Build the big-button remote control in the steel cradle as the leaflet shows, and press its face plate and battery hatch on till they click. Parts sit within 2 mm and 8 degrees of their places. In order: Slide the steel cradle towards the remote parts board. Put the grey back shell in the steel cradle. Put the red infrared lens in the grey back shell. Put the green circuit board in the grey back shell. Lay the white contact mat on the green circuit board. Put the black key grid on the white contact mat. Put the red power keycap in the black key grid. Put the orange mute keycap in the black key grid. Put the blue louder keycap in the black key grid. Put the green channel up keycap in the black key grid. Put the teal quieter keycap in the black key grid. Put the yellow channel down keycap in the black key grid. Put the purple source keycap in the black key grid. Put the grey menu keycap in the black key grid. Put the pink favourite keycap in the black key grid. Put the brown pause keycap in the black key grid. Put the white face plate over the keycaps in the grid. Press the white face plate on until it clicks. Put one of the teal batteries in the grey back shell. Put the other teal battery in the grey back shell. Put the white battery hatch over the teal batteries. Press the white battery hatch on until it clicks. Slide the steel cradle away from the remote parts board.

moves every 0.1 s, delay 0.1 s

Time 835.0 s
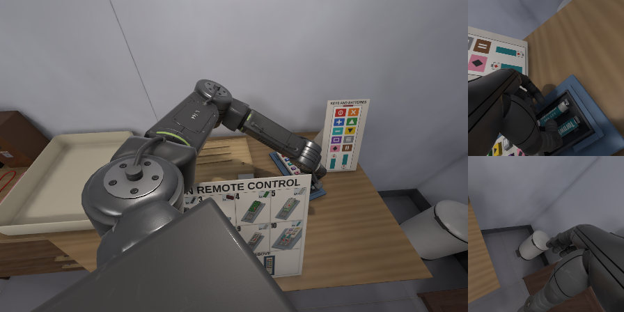C550 R615554268500600500580500560080t513490603i518589604m503589605r489590602l476588586e605522178 L569640342493600499409493459015t514478591i513438593m506463562r492466555l482467549e483564351 E553549

L498474499501500494500
L499483500
L500491500500500498500
Li500501500
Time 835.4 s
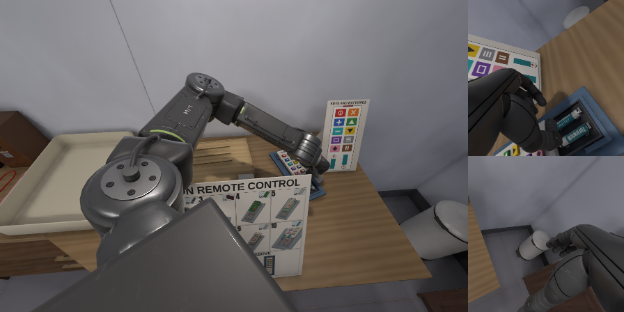C550 R615554268500600500580500560080t513490603i518589604m503589605r489590602l476588586e605522179 L570632342499600500409499459011t514477591i514444591m506463562r492466555l482467550e480562352 E553549

hold
hold
hold
L499500499i500499501
Lt500505506i500493508m499500508
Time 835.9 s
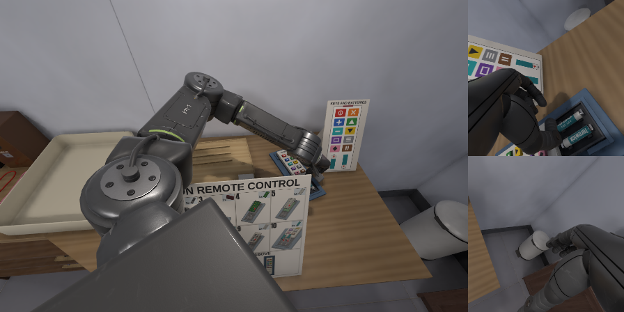C550 R615554268500600500580500560080t513490603i518589604m503589605r489590602l476588586e605522179 L570632342499600500409499459010t514476591i514444592m506463562r492466556l482467550e480562352 E553549

Lt500517513i500481514m498491527
Lt501528513i502472511m499466540
Lt500527507i505476504m500455534
Lt498518500m501457516
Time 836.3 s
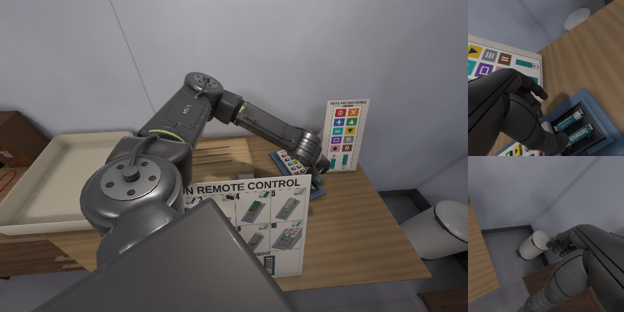C550 R615554268500600500580500560080t513490603i518589604m503589605r489590602l476588586e605522179 L569632342499600500409499459052t515497605i515420606m503446598r492466556l482467550e480562352 E553549

Lt498509498i504494499m502475502
Lm501488499
hold
hold
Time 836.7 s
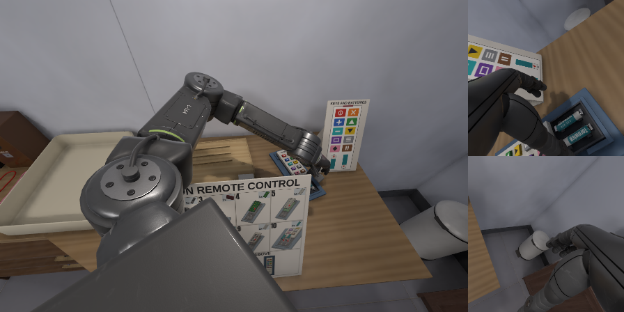C550 R615554268500600500580500560080t513490603i518589604m503589605r489590602l476588586e605522179 L569632342499600500409499459081t513510603i520410604m505411605r492466556l482467550e480562352 E553549

L492498499500501500500t500495501i500508501m500507500
L483497500500503500500t500489501i500512501m500512500
L467498501500506500500t500494502i500503501m500504500
L453500502500508500500t500491501i500503500m500504500r500500498l501500498
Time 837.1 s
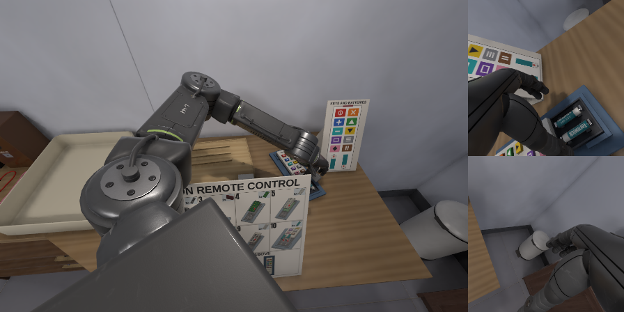C550 R615554268500600500580500560080t513490603i518589604m503589605r489590602l476588586e605522179 L567632342499600500408499460071t513503605i520420605m505419605r492466556l482467550e478561352 E553549

L442502503500510500500t500497500i500503500m500503500r501500500l501500500
L435503503500511500500t500498500i500502500m500503500r500500499
L432503503500512500500t500496500i500502500m500504500r500500498l500500499
L431503502499512500500t500502500i500498500m500500499r500500501l500500501
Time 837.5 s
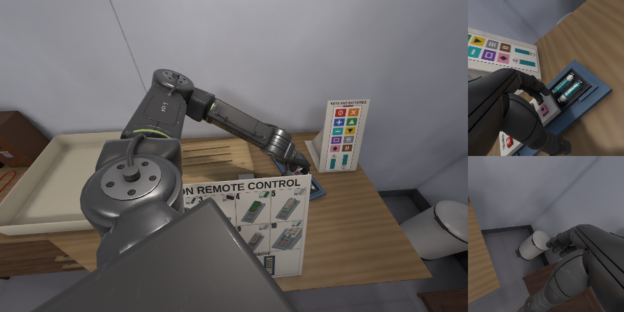C550 R615554268500600500580500560080t513490603i518589604m503589605r489590602l476588586e605522178 L550632343500600500405500470066t513500605i520421606m505421605r492466555l483467550e462560352 E553549

L431503503499512500500t500498500i500501500m500502500r500500501l499500500
L431503503500512500500t500502499m500499500l500500501
L433503503500512500500i500499500m500501501
L438504502500511500500t500495500i500502500m500503500r500500498l501500498
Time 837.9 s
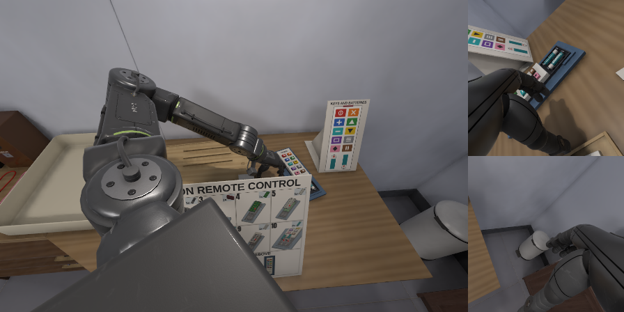C550 R615554268500600500580500560080t513490603i518589604m503589605r489590602l476588586e606522179 L529633344500600500401500483064t513499605i520422606m505423605r492466555l482467550e441557347 E553549

L452506501500509500500t499500500i500500499m500499500r500500501l501500500
L466509501t500498500m500501500r500500501
L481508500t500503500i500500499m500498500l500500501
hold
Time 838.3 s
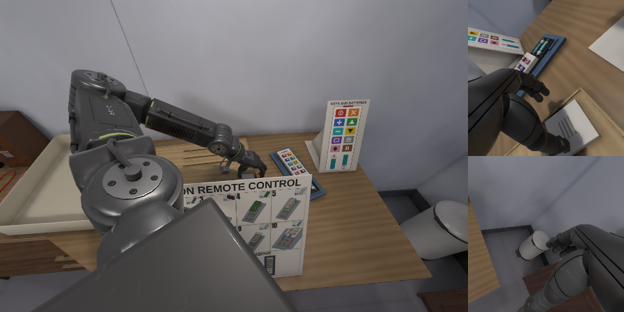C550 R615554268500600500580500560080t513490603i518589604m503589605r489590602l476588586e606522179 L515635345500600501400500492062t513497605i520422605m505423605r492466556l483467550e428554339 E553549

hold
hold
L499499499
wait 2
L500507499500501500500
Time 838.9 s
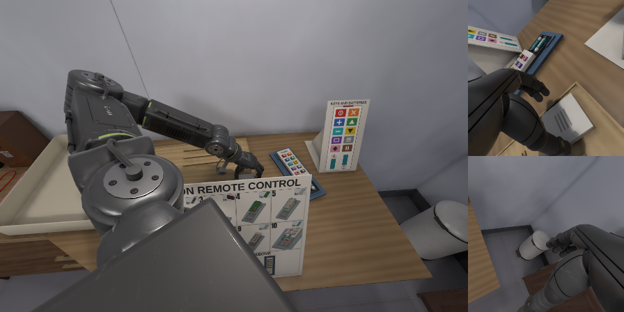C550 R615554268500600500580500560080t513490603i518589604m503589605r489590602l476588586e606522179 L513636345500600500400500492064t513499605i520423605m505422605r492466556l482467550e426554338 E553549

L499515499499501500500
L499519499
L499518499
L499512499
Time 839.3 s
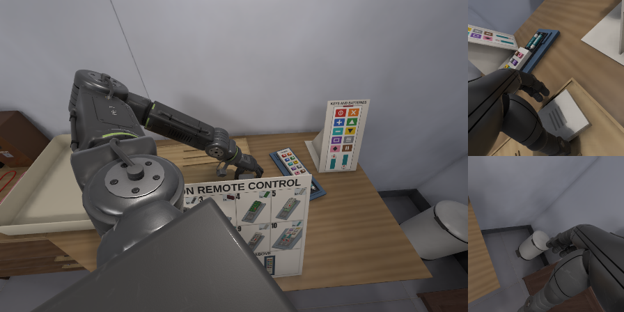C550 R615554268500600500580500560080t513490603i518589604m503589605r489590602l476588586e606522179 L513641345500600499400500493064t513499605i520423605m505422605r492466556l482467550e429555340 E553549

L499507499
L497503499
L495502499
L494501499
